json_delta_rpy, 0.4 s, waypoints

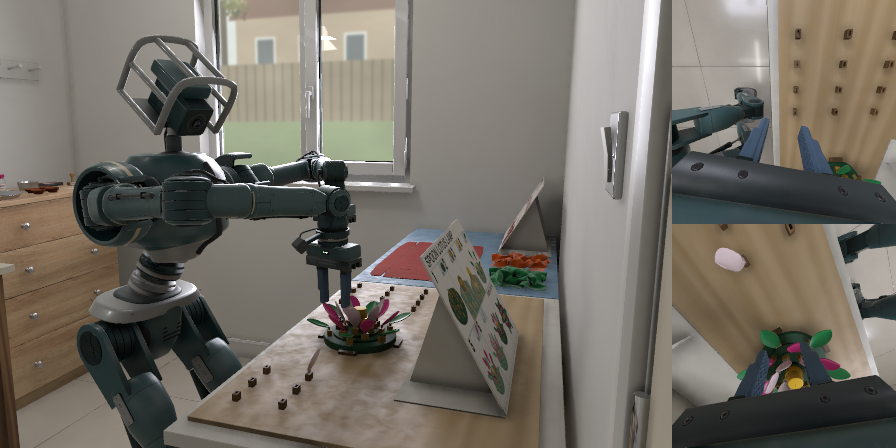R 487 -26 130, 0 5 -100, -99 14 0, 44. L 301 310 158, 0 0 -100, 100 -7 0, 41. Base. Camera 1065 -1068 496, -48 86 -17, 88 48 0

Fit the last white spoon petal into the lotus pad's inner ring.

{"right": {"position": {"x": 13.2, "y": -48.0, "z": -5.8}, "rotation": {"roll": 0.3, "pitch": -0.3, "yaw": 47.1}}, "left": {"position": {"x": 0.2, "y": -0.1, "z": 0.4}, "rotation": {"roll": 0.1, "pitch": -0.2, "yaw": -0.4}}, "base": {"forward": -0.5, "left": 0.2, "turn_left": 0.0}}
